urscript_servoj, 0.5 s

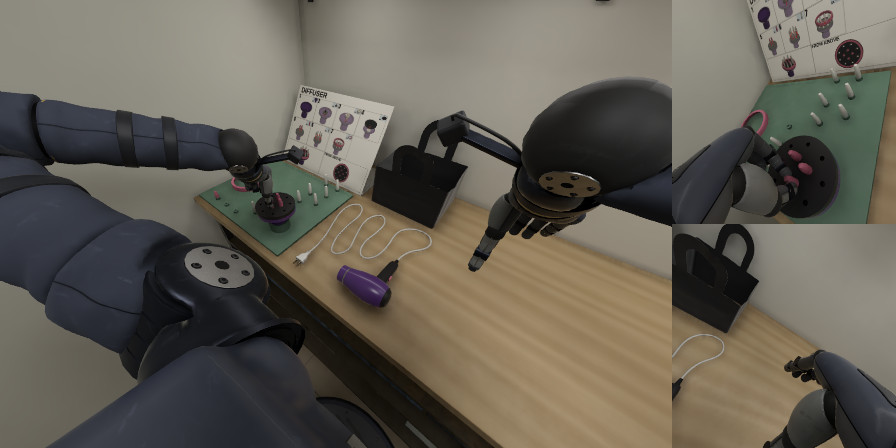R joints 113 7 -84 107 -102 98 -82, 434 75 235, 0 0 -100, 100 0 0, 96, tips 15 -12 123, 21 106 124, 4 106 125, -13 107 122, -28 104 102. L joints 50 131 -62 137 64 -62 88, 278 536 119, 0 0 -100, -50 -86 0, 0, tips 16 -37 124, 16 -57 125, 7 -45 62, -10 -43 56, -22 -42 50. Torso joints 581. Base. Head 49 44. Camera 103 61 496, 47 54 -70, 76 -65 0
servoj([1.9730, 0.1246, -1.4634, 1.8639, -1.7816, 1.7116, -1.4303]) # right
rq_move(0) # right
set_thumb([0.015, -0.012, 0.123]) # right
set_index([0.021, 0.106, 0.124]) # right
set_middle([0.004, 0.106, 0.125]) # right
set_ring([-0.013, 0.107, 0.122]) # right
set_little([-0.028, 0.104, 0.102]) # right
servoj([0.8717, 2.2777, -1.0783, 2.3947, 1.1243, -1.0757, 1.5276]) # left
rq_move(255) # left
set_thumb([0.016, -0.037, 0.124]) # left
set_index([0.016, -0.057, 0.125]) # left
set_middle([0.007, -0.045, 0.062]) # left
set_ring([-0.010, -0.043, 0.056]) # left
set_little([-0.022, -0.042, 0.050]) # left
set_torso([0.581])
set_base([0.000, 0.000, 0.0000])
set_head([0.8586, 0.7742])

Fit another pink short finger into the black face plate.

servoj([1.9731, 0.1221, -1.4640, 1.8600, -1.7817, 1.7114, -1.4319]) # right
servoj([0.8697, 2.2707, -1.0928, 2.3940, 1.1090, -1.0705, 1.5367]) # left
set_thumb([0.018, -0.046, 0.121]) # left
set_index([0.017, -0.047, 0.122]) # left
set_little([-0.021, -0.042, 0.050]) # left
set_base([0.000, 0.000, -0.0001])
